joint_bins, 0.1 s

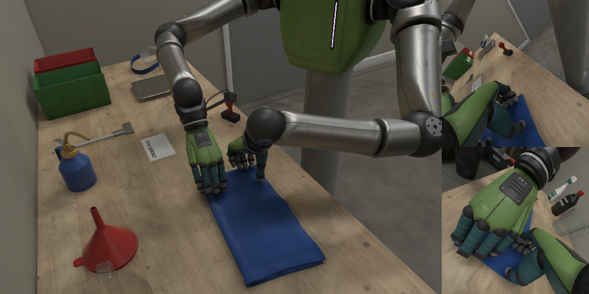R joints 74 23 -87 84 78 -48 -3, 579 33 925, 1 1 -100, 45 89 1, 43, tips 15 18 124, 21 76 125, 4 76 125, -13 77 122, -27 78 110. L joints 51 28 -50 88 89 -93 -69, 491 85 926, 0 0 -100, 45 89 0, 43, tips 15 -18 124, 21 -76 125, 4 -76 125, -12 -76 122, -28 -79 109. Camera 987 522 1476, -55 -61 -58, -70 71 -9

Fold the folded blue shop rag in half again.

128 128 128 128 128 128 128 116 128 128 128 128 128 128 128 128 128 128 128 128 128 128 128 128 128 128 128 128 128 127 115 128 128 128 128 128 128 128 128 128 128 128 128 128 128 128
